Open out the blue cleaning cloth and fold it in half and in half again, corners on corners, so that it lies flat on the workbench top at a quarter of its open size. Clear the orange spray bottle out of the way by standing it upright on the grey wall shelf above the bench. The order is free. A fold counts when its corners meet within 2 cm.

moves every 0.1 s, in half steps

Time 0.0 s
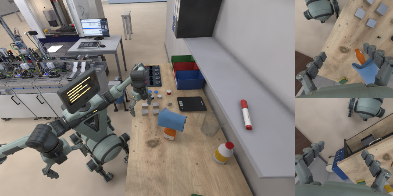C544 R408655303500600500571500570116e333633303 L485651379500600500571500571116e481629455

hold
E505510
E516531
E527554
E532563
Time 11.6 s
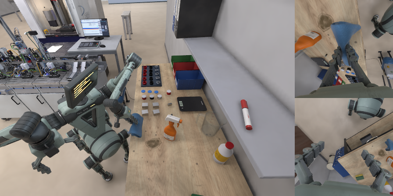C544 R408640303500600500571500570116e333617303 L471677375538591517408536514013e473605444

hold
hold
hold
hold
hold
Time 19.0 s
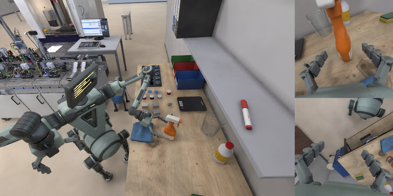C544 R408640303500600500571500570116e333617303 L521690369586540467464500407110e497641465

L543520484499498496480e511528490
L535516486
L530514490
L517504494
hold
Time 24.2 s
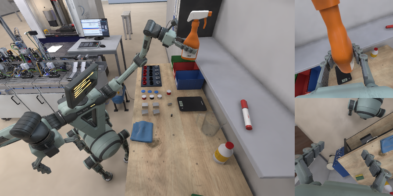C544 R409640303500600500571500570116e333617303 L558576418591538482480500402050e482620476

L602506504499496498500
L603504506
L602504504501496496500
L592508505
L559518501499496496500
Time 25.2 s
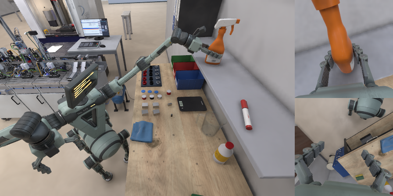C544 R408640303500600500571500570116e333617303 L591585420592537485484500401050e487623466

hold
hold
L500504500500500500540
L500504500500500500540
L500504500501498502540
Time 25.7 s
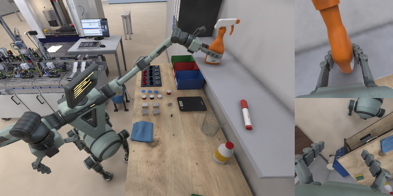C544 R408640303500600500571500570116e333617303 L591585420592537485484500401053e487623466

L500504500501498502540
L500500500500500500540
L500500500500500500540
L500500500500500500534
hold
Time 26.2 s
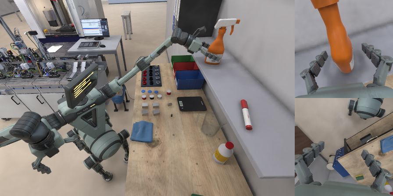C544 R408640303500600500571500570116e333617303 L591586420592537485484500401115e487623466

hold
hold
L496500501
L478496505
L456492508
L437490513
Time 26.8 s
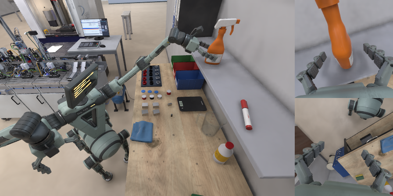C544 R408640303500600500571500570116e333617303 L586585420592537486484500401116e487624470

L425490510
L419494504499504503500
L413502497500506506500e487502536
L411512487503510509500e487502532
L415520478503512509500e492504521
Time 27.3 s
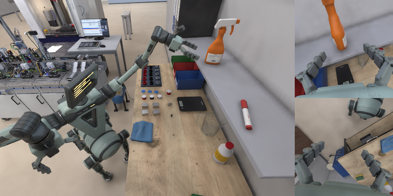C544 R408640303500600500571500570116e333617303 L563585420590539482480500402116e484626481

L434520478501510510500
L454514483501508508500
L476508491
hold
L500502500
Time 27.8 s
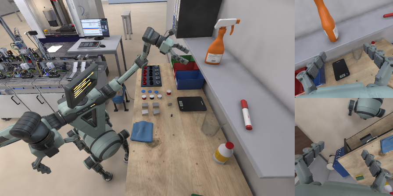C544 R408640303500600500571500570116e333617303 L552588417587543477474500403116e483627483

hold
L497502499501502502496
L484516490506504504500
L467534483513508506490
L451552474520512510500
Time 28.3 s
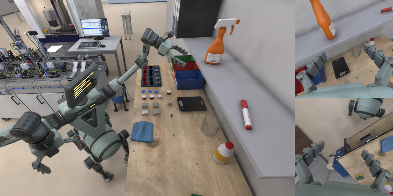C544 R408640303500600500571500570116e333617303 L548592415585547476471504404114e484628483

L439566470523514513485
L434570465524516515500
L434570465524518515493e501500502
L432572466524520515500
L432572466522520516491
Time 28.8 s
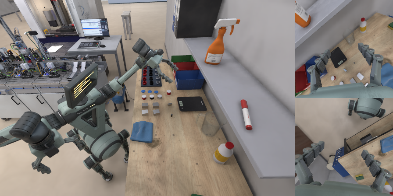C544 R408640303500600500571500570116e333617303 L530611406574562476455520413092e484629484

L434572465523522518500
L434572465523522518493
L434572465525522517500
L434572465525524517493e503494484
L436572464523526518500e503494484
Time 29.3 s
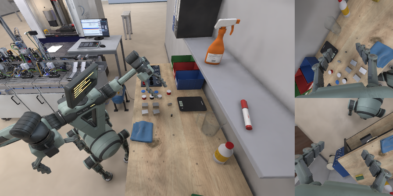C544 R408640303500600500571500570116e333617303 L511631396559578478435530431075e486629481

L436574464523526518493
L436576466523526520500
L436574466523528520494
L438574466523530520500
L438574466521530520494e509496463
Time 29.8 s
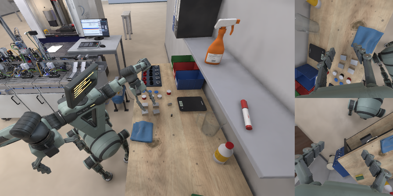C544 R408640303500600500571500570116e333617303 L493652387540590484415530458062e489629473

L436574466520530523500
L436574466520530523495
L438574466518530522500
L441576467516532522493
L446580470514532525500e515518457
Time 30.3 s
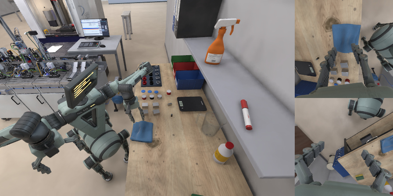C544 R408640303500600500571500570116e333617303 L476673377517598494402516490046e493630460

L451578472513530525495e516522459
L464564480509522520500e515524468
L477546487505516515500e510518480
L488524496503508509500e506512492
hold
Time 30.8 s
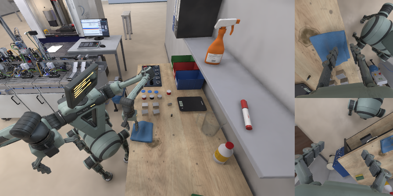C544 R408640303500600500571500570116e333617303 L467689372500600501400499509041e496635452

hold
hold
L501516497
L503534497
L506540498497500499500
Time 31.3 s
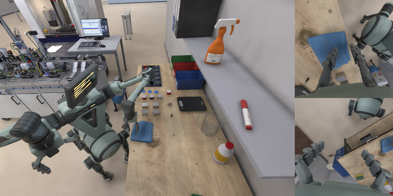C544 R408640303500600500571500570116e333618303 L467692372499600501400499509041e497637451

L504540499
L502538499
L503532497
L501520497
hold
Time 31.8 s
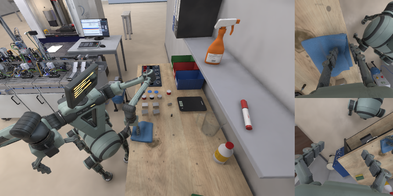C544 R408640303500600500571500570116e333618303 L468701372500600499400500509041e498640451

L500502500
L500502500500500500460
L500502500500500500460
L500502500500500500460
hold
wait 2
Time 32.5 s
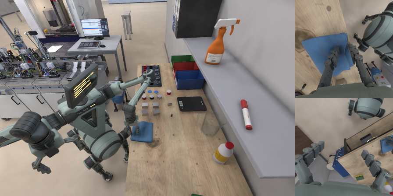C544 R408640303500600500571500570116e333618303 L468701372501600499400501509033e498640451

hold
hold
hold
hold
hold
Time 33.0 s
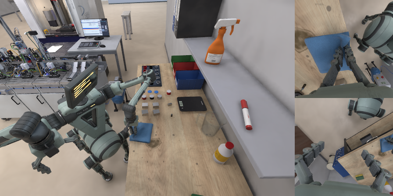C544 R408640303500600500571500570116e333618303 L468701372500600499400501509006e498640451

hold
L510480499
L523458499
L537444498501500502500e492482509
L547438497501500504500
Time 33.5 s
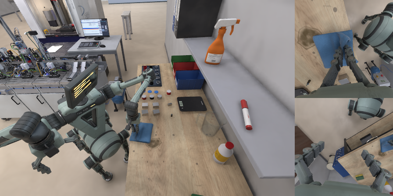C544 R408640303500600500571500570116e333617303 L473693371499600499400499509006e497638453

L562440496501498508500
L577450498502496512500
L587462496501496516500
L594474496501496516500
L596486498501494515500
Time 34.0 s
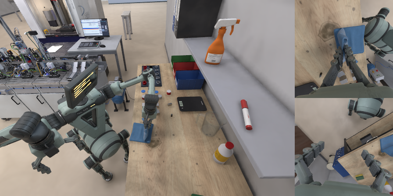C544 R408640303500600500571500570116e333617303 L495680371485599500401485506006e498640453

L596498498501494515500
L596512498502494512500e504508469
L594526496503494508500
L592534499502496506500
L590540500500496506500
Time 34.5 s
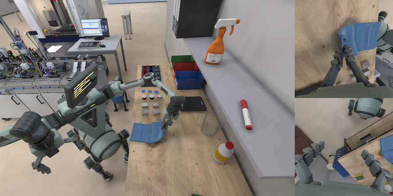C544 R408640303500600500571500570116e333617303 L519683370474597500403474501006e499644444

L580544499502494506500
L567548499
L556548498502496499500
L548546499
L539542498
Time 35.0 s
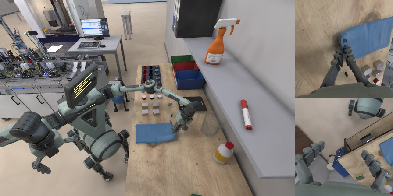C544 R408640303500600500571500570116e333617303 L538695370470595500405470498006e500650431

L529534499
L516518499
hold
hold
L501500502500498500500
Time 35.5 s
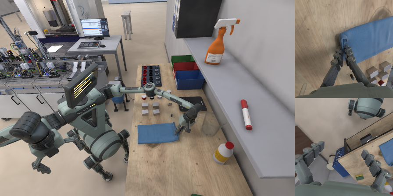C544 R408640303500600500571500570116e333617303 L543701370471596500404471498006e499653427

L501502502
hold
R500500500500500500494 L499500498501500502524
R509506510500510500500e503492508
R525514523500524500483e508478518 L500500500
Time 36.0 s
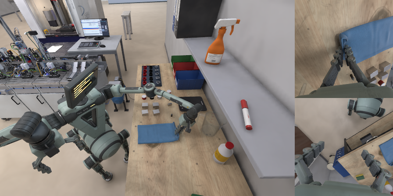C544 R409640303500600500572500570116e333617304 L543701370470595500405470497006e499653427

R542522539500540500500e518470523 L504486501501498496500
R557528553500554500472e533470523 L513464500501494491500
R564534559500562500500e544472523 L516450503504482486500
R567536562500564500476e547472529 L516446510510462484500
R568534564499564498500e551474532 L508454518512446485500
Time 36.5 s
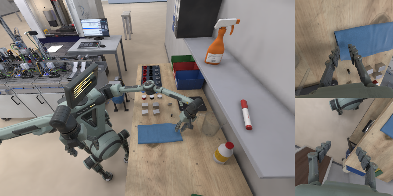C544 R425649318499600500597501523080e343608311 L546691371479598500404480481030e498647428

R567534562499564498487e553474533 L499468522513434487500
R567536562501564497500e556476536 L493478523511428488500
R569536561501564497484e558478542 L491480524509426489500
R567534562501564497500e562480547 L491480524508426491500
R567534562499566498483e563482549 L493480523508426491500
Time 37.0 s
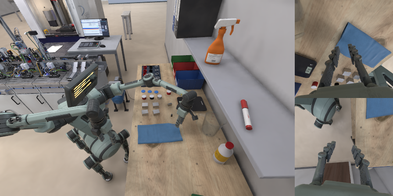C544 R441657334499600500595501468057e360602323 L545685377490600500431493428030e498641442

R566536560499564498500e564486553 L493480523505426490500
R566534560501562497490e563492555 L492480521503428491497
R557528553501554497500e554496548 L494482519502438493497e493482530
R542522537501540497500e539498535 L494486515503454495500
R524512522501524497500 L496490508501472497500
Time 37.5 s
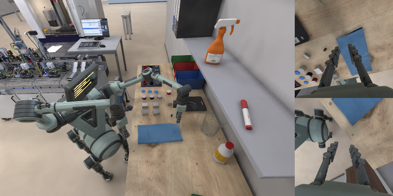C544 R459667350499600500560501420040e376599336 L543679383499600500492500400027e497637451

R509504508
R503500501 L500500500500498500500
hold
hold
hold
R507512515500506500500 L499506503
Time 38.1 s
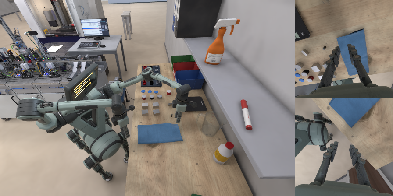C544 R460667351500600500557500418040e376599337 L543679383500600500497500400027e497636452

R517524532500514500496 L498514507
R527538550498522501500 L501522510500498500500
R532546559498528501494 L501528510
R534550565500532500500 L498532513500498500500
R535550566502532499500e546520531 L499536515500496500500
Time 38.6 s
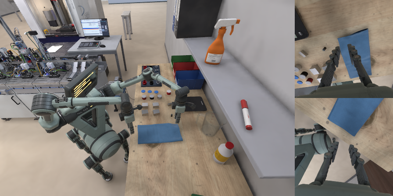C544 R467678365499600499537500407034e386601347 L543685386500600500498500400027e497639456

R535552568501530497497e550530517 L499538515
R537552566499530498495e550534517 L499538515500498500500
R535550566500530500500e550536517 L500532513
R532546563501528497500e547538516 L499524511500498500500
R525538549501522497500e537534509 L498518507
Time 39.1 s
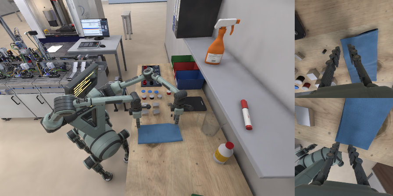C544 R476691382499600499512499401029e401611353 L542694390500600500500500400027e498643462

R517524532502516499500e526528502 L500512506500498500500
R509510516e514516497 L501506502
R501504504499502498500e503504497
Re499500498
hold
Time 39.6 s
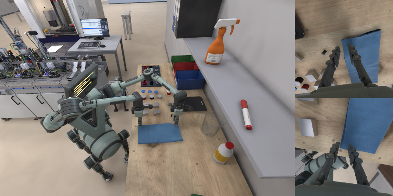C544 R479696388500600500501500400029e404615353 L542696390500600500501500400027e498644462

R500502500 L500502500
R501514496 L499514498
R501528491 L501528496
R500534494e510518484 L501534497
R499530498e512522479 L499530498
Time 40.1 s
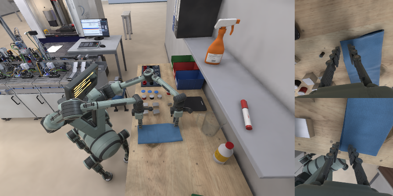C544 R479701387500600500502500400029e406617351 L542701390500600500501500400027e499646462

R500516500 L500516500
L500506500
R500502500503500501497
L500506500500500500473
R500502500500500500490
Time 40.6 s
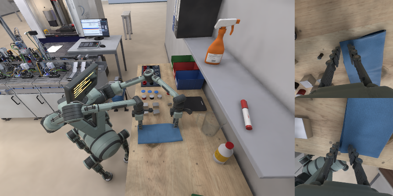C544 R479702387500600501502501400029e407619349 L542703390500600500501500400027e499646463

L501504502
R500502500500500500473
R502502499
hold
hold
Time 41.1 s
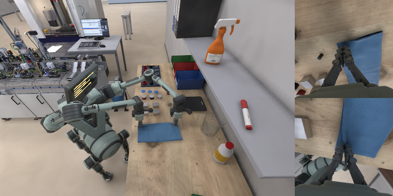C544 R479703387500600500502500400004e407619349 L542703390500600500501500400000e499647463

hold
hold
hold
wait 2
L501494504500500500515
L501488508500500500528
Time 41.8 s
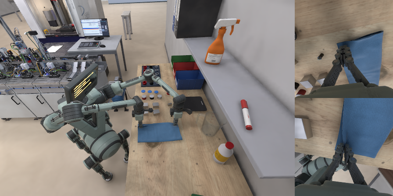C544 R479703387500600500502500400003e407619349 L542703390500600500501500400000e499646463

L501486508
L503488508
hold
L501500502501500502500
L498508501
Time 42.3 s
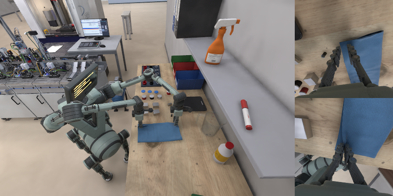C544 R479703387500600500502500400003e407619349 L543701392500600500501500400028e499646464

L499516498
L500518500
L500516500
L500512500
hold
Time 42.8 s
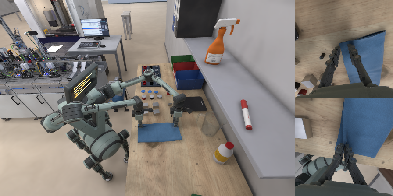C544 R479702387500600500502500400003e407619349 L542703392500600499501499400028e499647464

L501510502502500499472
L501510502
hold
hold
hold
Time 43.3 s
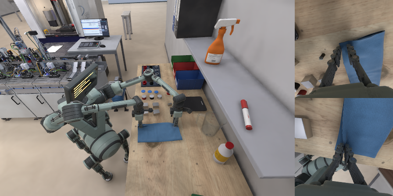C544 R479703387500600500502500400003e407619349 L542703391500600499501499400014e499647465

hold
hold
hold
hold
hold
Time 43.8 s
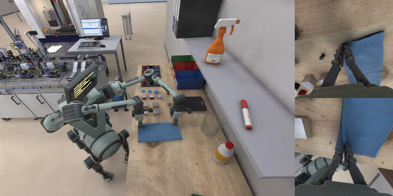C544 R479703387500600500502500400003e407619349 L542704392500600500501500400003e499647465

R499478498501500497500 L499480498501500497500
R499452496500502494500 L501454496500500494500e493476498
R498426494501502489500 L497426491499502490500
R498414494502502487500 L494412489501502489500
R497408492502502487500 L496406489503500489500
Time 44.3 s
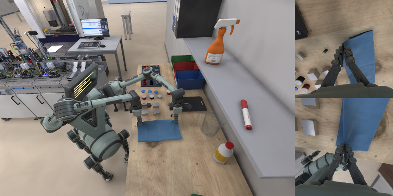C544 R479690386507600500500500400003e400612347 L542692390505600499500499400003e497641464

R494406496504500486500 L497404491504500488500
R492402496505500484500 L493400492504500486500
R493400498505500484500e451464493 L491398492504500486500e480450477
R494400500505500484500e455468498 L492398494506500485500e477448474
R494400502508500485500e458474495 L492398496506500485500e475452470
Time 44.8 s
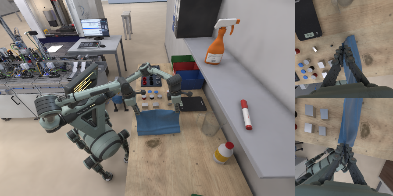C544 R477660385523597504500504400003e387602345 L540661388519598503501503400003e492629457

R492400503508500487500 L493398498504500488500e473454471
R494400506506500487500 L492396501505500490500
R492402509504500488500 L493400504503500491500e465448470
R493406511503500491500 L494406506503500491500e460446473
R497426509504500492500 L494422506502500493500
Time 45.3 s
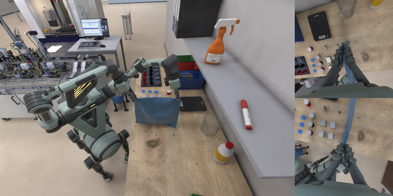C544 R475635386534594509501509400003e379597347 L538635388527596506501506400003e483615449

R498450507503500495500 L497446505503500495500
R501476502501500497500 L501476502
L500494500
hold
hold
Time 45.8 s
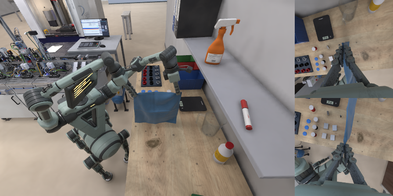C544 R475625388537592510502510401003e379596349 L538625389530595507501507400003e481612446

hold
hold
hold
hold
hold
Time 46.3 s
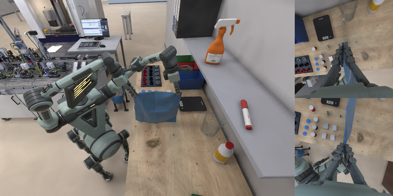C544 R475625388537592510502510401003e379596349 L538625389530595507501507400003e481612446

hold
hold
hold
hold
hold
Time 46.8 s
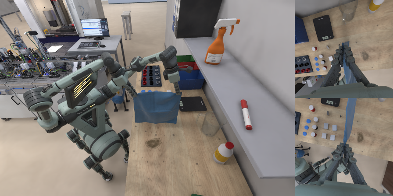C544 R475625388537592510502510401003e379596348 L538625389530595507501507400003e481612446

hold
hold
hold
hold
hold
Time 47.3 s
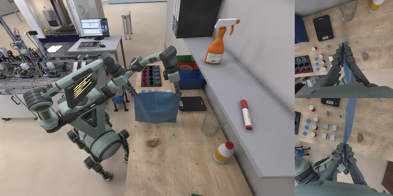C544 R475625388537592510502510401003e379596348 L538625389530595507501507400003e481612446

hold
hold
hold
hold
hold
